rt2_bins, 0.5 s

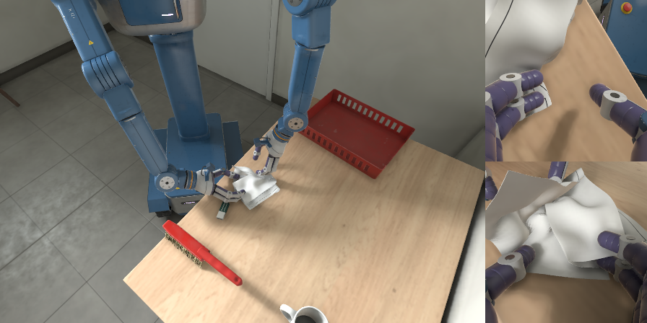R 501 186 17, 0 92 -40, 99 6 13, 59, tips 0 -39 145, 12 38 146, -12 37 147. L 436 269 33, 0 -43 -90, -98 -17 7, 43, tips 0 31 145, 12 -29 146, -12 -29 146. Camera 997 153 799, -60 6 -80, 13 99 -2

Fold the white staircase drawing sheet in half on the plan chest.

0 128 128 128 128 128 128 131 128 128 128 128 128 128 128 128 127 128 135 124 128 128 114 166 128 128 128 128 128 128 128 127 129
